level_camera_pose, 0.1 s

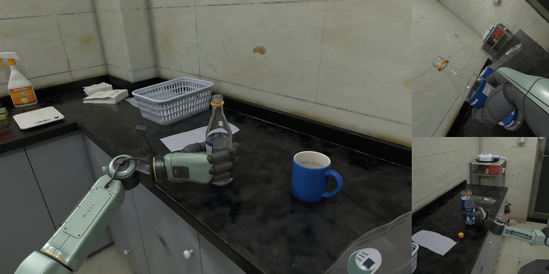R 29 349 659, 72 0 69, 69 0 -72, 30, tips 20 34 147, 27 86 149, 5 79 149, -16 86 145. Camera 437, -3 44 90, 100 6 0
R507587415572500569569500428030t500500500i500500500m500500500r500500500

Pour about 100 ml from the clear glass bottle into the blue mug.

R507587415572500569569500428015t502525493i500485497m500490496r500495499
